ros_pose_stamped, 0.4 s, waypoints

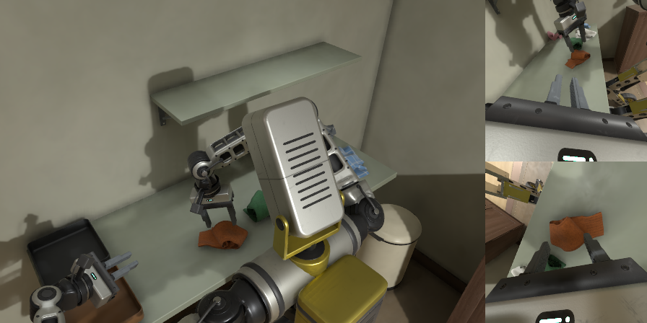R 353 -7 91, -16 -16 -97, 69 69 -23, 66. L 353 275 141, 20 -94 -27, -91 -8 -40, 17. Base. Camera -303 468 917, 61 -52 -60, -65 -76 0
right_pose: {position: {x: 0.3533, y: -0.0068, z: 0.0912}, orientation: {x: -0.380, y: -0.918, z: 0.105, w: 0.043}}
right_gripper: {position: 0.0655}
left_pose: {position: {x: 0.3530, y: 0.2753, z: 0.1410}, orientation: {x: 0.498, y: -0.624, z: 0.539, w: 0.269}}
left_gripper: {position: 0.0175}
base: {forward: 0.0000, left: 0.0000, turn_left: 0.000}

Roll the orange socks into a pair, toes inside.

right_pose: {position: {x: 0.3393, y: -0.0212, z: 0.0950}, orientation: {x: -0.383, y: -0.924, z: -0.010, w: -0.004}}
right_gripper: {position: 0.0805}
left_pose: {position: {x: 0.3531, y: 0.2751, z: 0.1412}, orientation: {x: 0.499, y: -0.624, z: 0.539, w: 0.268}}
